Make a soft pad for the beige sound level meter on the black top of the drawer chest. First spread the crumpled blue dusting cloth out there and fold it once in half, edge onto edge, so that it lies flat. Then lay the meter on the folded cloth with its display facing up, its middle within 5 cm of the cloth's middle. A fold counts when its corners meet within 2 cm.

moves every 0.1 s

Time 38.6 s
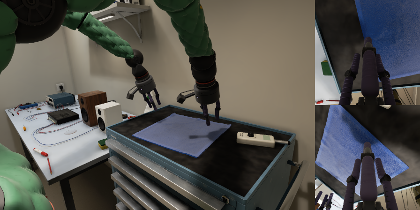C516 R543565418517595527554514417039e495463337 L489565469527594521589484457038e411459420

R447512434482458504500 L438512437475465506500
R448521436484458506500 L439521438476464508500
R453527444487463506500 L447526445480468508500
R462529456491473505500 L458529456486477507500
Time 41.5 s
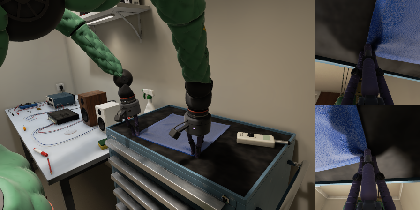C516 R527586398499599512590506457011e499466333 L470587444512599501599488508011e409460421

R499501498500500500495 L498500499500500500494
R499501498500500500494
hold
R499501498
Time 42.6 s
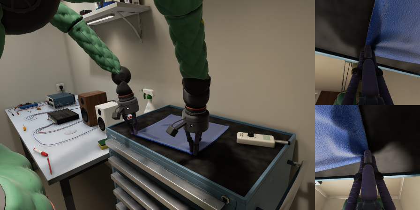C516 R525582395499599512590506457006e497461330 L468582441511599501599489508007e406455419

R480439478498500498500 L482440478499500504500
R481436479498500498500 L483437479499500505500
R485435484497500498500 L487434485499500505500
R491436490497500498500 L493435492499500504500
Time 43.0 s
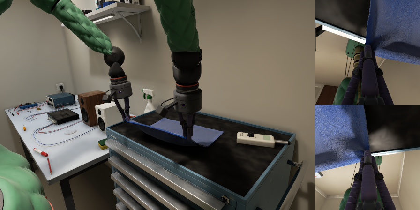C516 R519562389502599510590503457006e490446321 L463562435507600500599493508007e398442411

R505447506497500498500 L506447508499500504500
R519463522498500498500 L519464523499500504500
R532487537498500498500 L531488537499500505500
R537508543498500498500 L536508543500500505500
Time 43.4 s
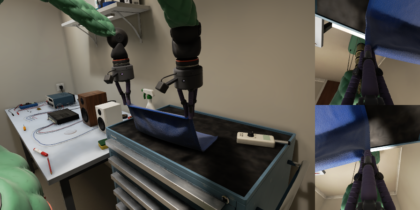C516 R523549393504600508590500457006e487443321 L467549439503600500600497508007e398440409

R532518537 L531519537
R523519526 L522519527
R512511513 L511512514
hold
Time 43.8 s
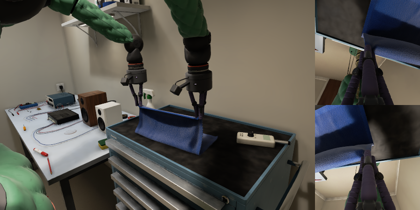C516 R532555404505600506590498457006e491453331 L476555450500600499600500508007e408450415

R501500500500500499500
L500499500500500500500
hold
R500499500
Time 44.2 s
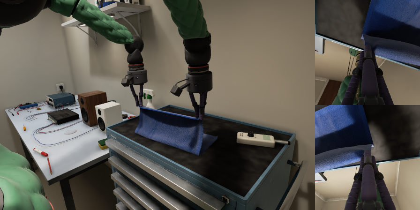C516 R532555404506600506590498457006e491454332 L477555450500600499600500508007e409451415

hold
L498498499
R502501502 L502501502
R508506508 L508506508
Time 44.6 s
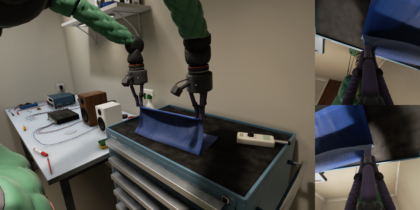C516 R532556405506600506590498457006e491454332 L477556451500600499600500508007e409451415

R515514514 L514514515
R519522519 L518522521
R520529522 L519529523
R520535524 L520535524
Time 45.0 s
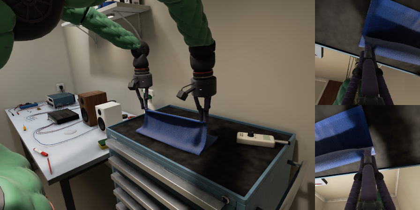C516 R538562411505600506590498457006e494463338 L482562457500600499600500508007e415459418

R519538522 L518538522
R517540520 L516539520
R514537516 L513537516
R510533512 L510533512
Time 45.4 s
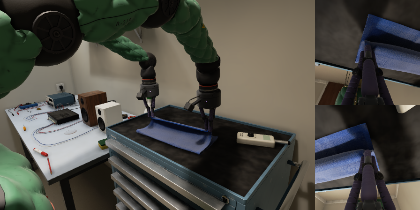C516 R544575418505600506590498457006e497478346 L488575464500600499600501508007e422473422

R506526507 L506526508
R503518503 L502518504
R501510500501500499522 L500511501501500500521
hold
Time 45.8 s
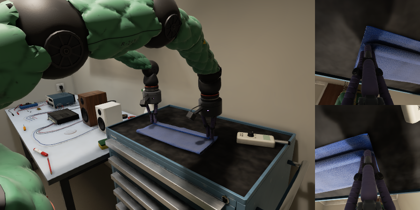C516 R546582420505600506590498457006e498485349 L490582466500600499600500508007e424480423

R499501498
hold
hold
hold
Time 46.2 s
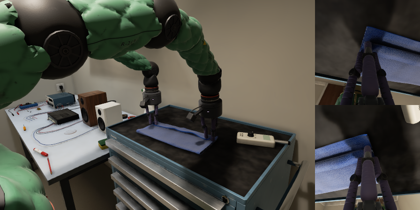C516 R546583420506600507590498457028e498485348 L490583466500600499600500508027e424481423

hold
hold
R500498500500500500507 L500498500500500500508
R504498500 L500497504
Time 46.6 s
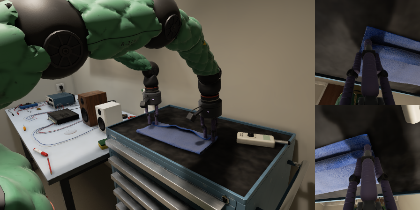C516 R546583420506600507590497457028e498485349 L490583466500600500600501508035e424481423

R507497501500500500510 L500497507500500500504
R509497501 L500497509
R509488501 L499490507
R507475500 L497477504
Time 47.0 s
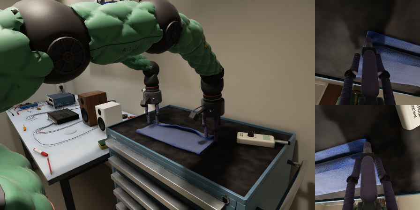C516 R548582421506600506590498457038e498488349 L490582468499600499600501508039e425483424

R511459495500500499500 L490459500
R519445490502500498500 L480445495
R534444482504500495495 L467440490500500500522
R550453476507499491500 L455443486
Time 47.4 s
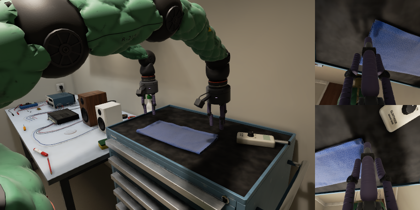C516 R554568419508599508590496457038e498481346 L485568468500600500600500508039e419470423

R562470471508499487491 L445452483500500500540
R570487470509499485500 L438460481500500500540
R572502476510499484493 L433468480499500500540
R572517485510498484500 L429475479499500501540
